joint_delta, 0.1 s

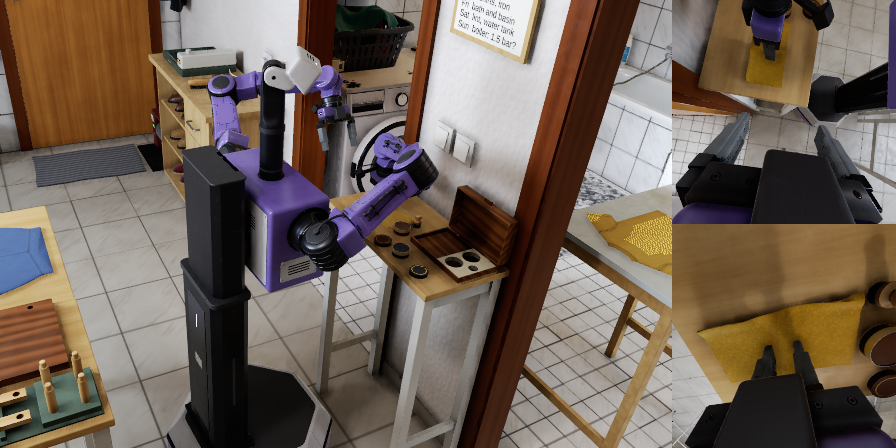R joints 123 5 62 86 -29 -84 95, 473 43 14, 0 0 -100, -7 -100 0, 28. L joints 153 67 44 107 -8 -100 -31, 434 244 153, -4 -50 -86, -100 7 0, 94. Torso joints 612. Base. Camera -653 -1276 1011, 50 69 -53, 83 -55 8

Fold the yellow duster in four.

R498500499501498503499500 L499499500499500500499500 B500500500
